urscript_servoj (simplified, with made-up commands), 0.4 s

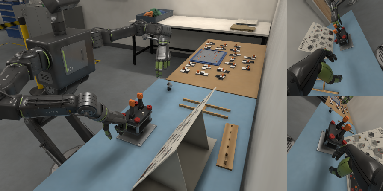R joints 85 59 -89 97 110 -57 -41, 485 -213 103, 0 0 -100, 32 95 0, 30, tips 15 24 124, 24 70 125, 6 69 125, -10 40 66, -21 39 60. L joints 98 63 -88 100 114 -65 -33, 471 224 203, 1 -1 -100, -38 93 -1, 55, tips 15 -12 125, 24 -81 126, 6 -82 125, -10 -41 66, -21 -39 59. Torso joints 375. Base. Camera 930 -748 673, -43 75 -50, 87 49 -2
right: servoj([1.4774, 1.0278, -1.5520, 1.6850, 1.9234, -0.9918, -0.7166])
right: rq_move(175)
right: set_thumb([0.015, 0.024, 0.124])
right: set_index([0.024, 0.070, 0.125])
right: set_middle([0.006, 0.069, 0.125])
right: set_ring([-0.010, 0.040, 0.066])
right: set_little([-0.021, 0.039, 0.060])
left: servoj([1.7076, 1.0937, -1.5421, 1.7526, 1.9958, -1.1364, -0.5753])
left: rq_move(108)
left: set_thumb([0.015, -0.012, 0.125])
left: set_index([0.024, -0.081, 0.126])
left: set_middle([0.006, -0.082, 0.125])
left: set_ring([-0.010, -0.041, 0.066])
left: set_little([-0.021, -0.039, 0.059])
set_torso([0.375])
set_base([0.000, 0.000, 0.0000])

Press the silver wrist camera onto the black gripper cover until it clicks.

right: servoj([1.4773, 1.0268, -1.5522, 1.6836, 1.9233, -0.9925, -0.7169])
right: set_little([-0.021, 0.039, 0.059])
left: servoj([1.5987, 1.2893, -1.5383, 1.7270, 1.9661, -1.0905, -0.6658])
left: rq_move(109)
left: set_index([0.023, -0.081, 0.125])
left: set_little([-0.021, -0.040, 0.059])
